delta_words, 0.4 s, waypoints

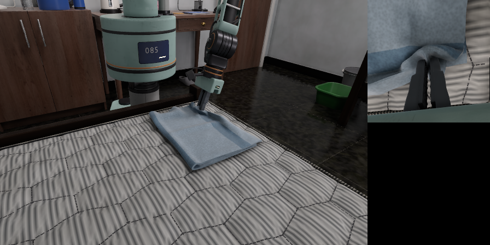R 60 354 692, -27 95 -17, -55 -1 84, 4. Camera 914, 1 50 87, 100 -2 0

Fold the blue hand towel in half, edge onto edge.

R left 7 down 1 near 4 tipnear 1 tipleft 1 close 4
